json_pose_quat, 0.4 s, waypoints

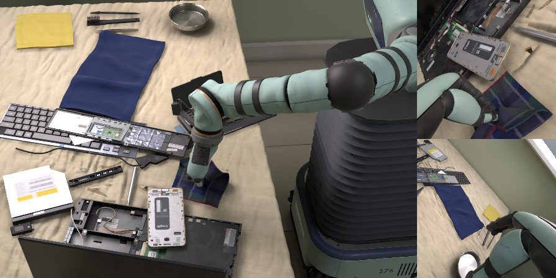R 467 -144 291, 0 0 -100, 100 0 0, 81, tips 13 -10 103, 18 89 104, 3 90 105. L 600 331 29, -12 -31 -94, -32 -89 33, 0, tips 13 -32 106, 14 -43 106, 5 -38 53. Camera 725 1306 1171, -10 -69 -72, -99 11 3
{"right": {"position": [0.467, -0.144, 0.291], "rotation": [0.000, -0.707, -0.707, 0.001], "gripper": 0.081, "thumb": [0.013, -0.010, 0.103], "index": [0.018, 0.089, 0.104], "middle": [0.003, 0.090, 0.105]}, "left": {"position": [0.600, 0.331, 0.029], "rotation": [0.166, 0.971, -0.170, -0.033], "gripper": 0.000, "thumb": [0.013, -0.032, 0.106], "index": [0.014, -0.043, 0.106], "middle": [0.005, -0.038, 0.053]}}

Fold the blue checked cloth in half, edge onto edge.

{"right": {"position": [0.467, -0.145, 0.291]}, "left": {"position": [0.601, 0.331, 0.024], "rotation": [0.167, 0.971, -0.170, -0.031], "thumb": [0.014, -0.050, 0.099], "index": [0.017, -0.027, 0.099]}}
